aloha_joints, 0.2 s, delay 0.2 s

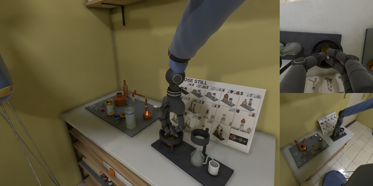R joints 90 64 -121 109 -59 -9 51, 616 -469 103, 1 3 -100, 17 98 3, 1, tips 0 -14 176, 15 11 178, -15 9 178. Torso joints 841. Base. Camera 102 -747 535, 68 62 -38, 65 -75 -5
[1.577, 1.125, -2.119, 1.895, -1.027, -0.149, 0.892, 0.01, 0.000, -0.014, 0.176, 0.015, 0.011, 0.178, -0.015, 0.009, 0.178, 0.841, 0.000, 0.000, 0.000]

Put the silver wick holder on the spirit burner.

[1.549, 1.120, -2.120, 1.880, -0.999, -0.163, 0.879, 0.00, 0.000, -0.010, 0.175, 0.015, 0.007, 0.177, -0.015, 0.008, 0.177, 0.841, 0.000, 0.000, 0.000]
